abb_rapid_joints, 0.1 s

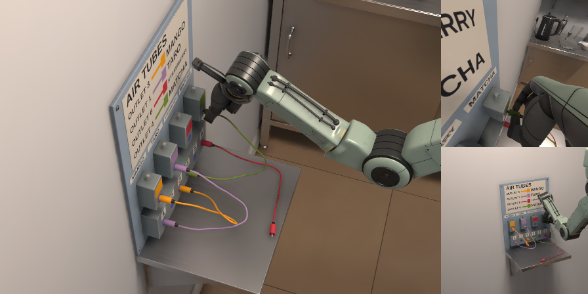R joints 3 36 82 -23 -97 92, 770 -100 172, 38 23 -89, -3 -96 -26, 0, tips 20 42 128, 25 67 131, 8 54 75, -14 52 67. Torso joints 730. Camera 421 879 1291, 20 -61 -77, -94 -33 1
MoveAbsJ [3.2,35.9,81.5,-22.5,-97.3,91.7], vmax, fine, tool0;
g_MoveTo 0.0;
Set_thumb [20.0,42.1,128.2];
Set_index [24.9,67.1,131.4];
Set_middle [8.3,54.1,75.2];
Set_ring [-13.8,51.9,67.2];
Set_torso [730.5];

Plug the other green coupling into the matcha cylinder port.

MoveAbsJ [3.1,36.9,79.7,-22.6,-96.5,92.1], vmax, fine, tool0;
Set_thumb [25.2,64.9,115.3];
Set_index [29.1,45.1,115.4];
Set_middle [8.3,54.2,74.7];
Set_ring [-13.8,51.9,67.3];
